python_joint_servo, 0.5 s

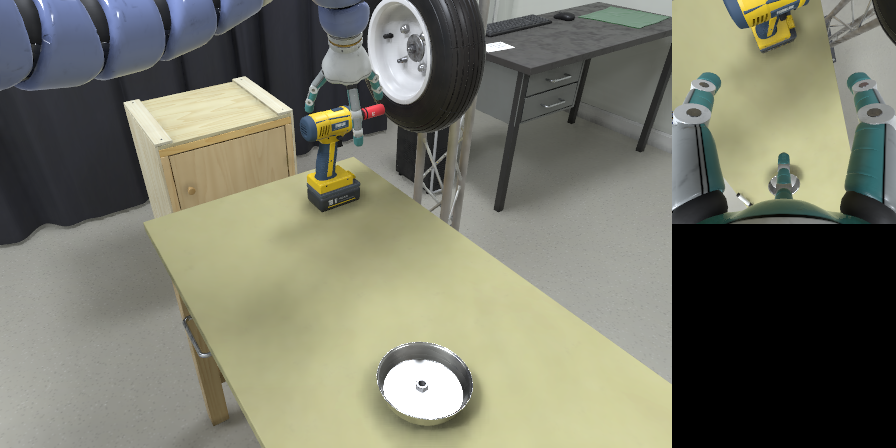R joints 23 17 -25 12 -20 -32 62, 879 12 305, 17 21 -96, 65 -76 -5, 142, tips 0 -82 147, 71 41 147, -70 40 146. Torso joints 813. Camera 363 -807 716, 41 71 -57, 85 -52 -2
arm.servo_j([0.404, 0.296, -0.440, 0.205, -0.355, -0.552, 1.082])
arm.gripper.move(0.142)
arm.move_thumb(0.000, -0.082, 0.147)
arm.move_index(0.071, 0.041, 0.147)
arm.move_middle(-0.070, 0.040, 0.146)
torso.move(0.813)

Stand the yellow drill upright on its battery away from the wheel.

arm.servo_j([0.263, 0.351, -0.377, 0.162, -0.191, -0.516, 1.568])
arm.move_index(0.071, 0.041, 0.146)
arm.move_middle(-0.071, 0.041, 0.146)
